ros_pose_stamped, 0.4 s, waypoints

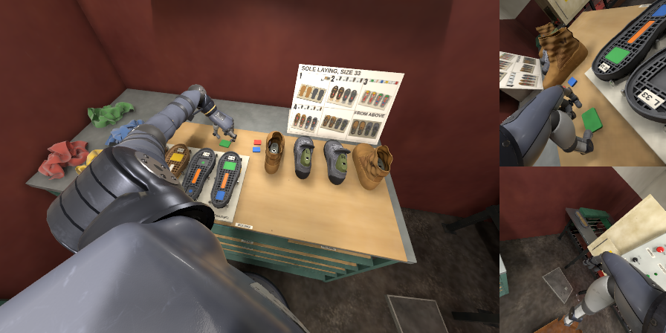R 423 -421 363, 0 0 -100, 91 -42 0, 96, tips 15 -12 123, 21 106 124, 4 106 125, -13 107 122, -28 104 102. L 453 554 37, 0 0 -100, -42 91 0, 31, tips 15 -15 114, 15 -78 115, 6 -43 72, -10 -40 65, -21 -39 58. Base. Head 45 53. Camera 104 52 643, 42 42 -80, 70 -71 0
right_pose: {position: {x: 0.4234, y: -0.4213, z: 0.3634}, orientation: {x: 0.844, y: 0.536, z: 0.000, w: 0.001}}
right_gripper: {position: 0.0960}
right_thumb: {thumb_x: 0.0150, thumb_y: -0.0120, thumb_z: 0.1231}
right_index: {index_x: 0.0211, index_y: 0.1057, index_z: 0.1242}
right_middle: {middle_x: 0.0040, middle_y: 0.1062, middle_z: 0.1253}
right_ring: {ring_x: -0.0125, ring_y: 0.1067, ring_z: 0.1216}
right_little: {little_x: -0.0281, little_y: 0.1044, little_z: 0.1022}
left_pose: {position: {x: 0.4525, y: 0.5544, z: 0.0373}, orientation: {x: 0.212, y: -0.977, z: 0.001, w: 0.000}}
left_gripper: {position: 0.0306}
left_thumb: {thumb_x: 0.0152, thumb_y: -0.0152, thumb_z: 0.1139}
left_index: {index_x: 0.0153, index_y: -0.0782, index_z: 0.1153}
left_middle: {middle_x: 0.0064, middle_y: -0.0434, middle_z: 0.0724}
left_ring: {ring_x: -0.0100, ring_y: -0.0403, ring_z: 0.0647}
left_little: {little_x: -0.0212, little_y: -0.0392, little_z: 0.0583}
base: {forward: 0.0000, left: 0.0000, turn_left: 0.000}
head: {pan: 0.780, tilt: 0.932}

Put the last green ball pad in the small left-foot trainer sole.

right_pose: {position: {x: 0.4226, y: -0.4212, z: 0.3640}, orientation: {x: 0.843, y: 0.537, z: -0.002, w: 0.002}}
right_thumb: {thumb_x: 0.0149, thumb_y: -0.0119, thumb_z: 0.1231}
left_pose: {position: {x: 0.4518, y: 0.5551, z: 0.0371}, orientation: {x: 0.213, y: -0.977, z: 0.000, w: -0.002}}
left_gripper: {position: 0.0363}
left_thumb: {thumb_x: 0.0149, thumb_y: -0.0113, thumb_z: 0.1125}
left_index: {index_x: 0.0145, index_y: -0.0812, index_z: 0.1148}
left_middle: {middle_x: 0.0067, middle_y: -0.0434, middle_z: 0.0742}
left_ring: {ring_x: -0.0097, ring_y: -0.0401, ring_z: 0.0660}
left_little: {little_x: -0.0214, little_y: -0.0386, little_z: 0.0593}
base: {forward: 0.0000, left: 0.0001, turn_left: 0.000}
